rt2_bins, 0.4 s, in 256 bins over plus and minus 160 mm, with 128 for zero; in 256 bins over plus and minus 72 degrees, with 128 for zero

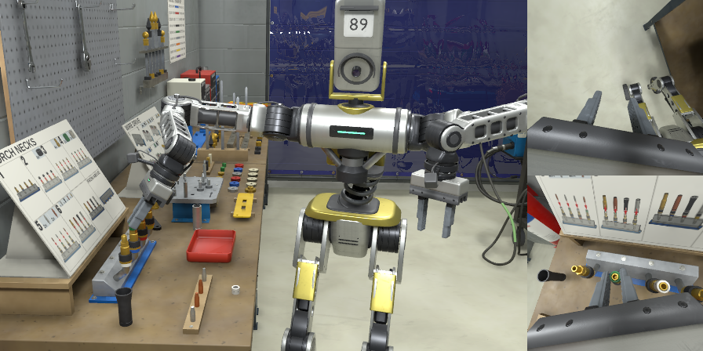R 468 -468 148, 35 -46 -82, -80 -61 0, 18. L 375 223 183, 0 0 -100, -46 -89 0, 47. Base. Camera 1493 156 618, -92 -27 -29, -28 96 1

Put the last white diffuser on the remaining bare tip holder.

0 128 128 130 128 128 128 169 128 128 128 128 128 128 145 128 128 128
